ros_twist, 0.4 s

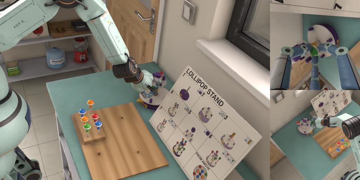R 627 -63 118, 64 25 -72, -76 34 -56, 22, tips 0 -18 146, 15 9 145, -18 10 146. Base. Camera 114 -968 911, 34 71 -61, 92 -38 6

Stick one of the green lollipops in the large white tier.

twist: {linear: {x: 0.001, y: 0.000, z: -0.013}, angular: {x: 0.00, y: 0.00, z: 0.00}}
gripper: {position: 0.006}
thumb: {thumb_x: -0.003, thumb_y: 0.002, thumb_z: -0.001}
index: {index_x: 0.000, index_y: 0.000, index_z: 0.000}
middle: {middle_x: 0.004, middle_y: -0.002, middle_z: -0.003}
cmd_vel: {linear: {x: 0.000, y: 0.000}, angular: {z: 0.000}}
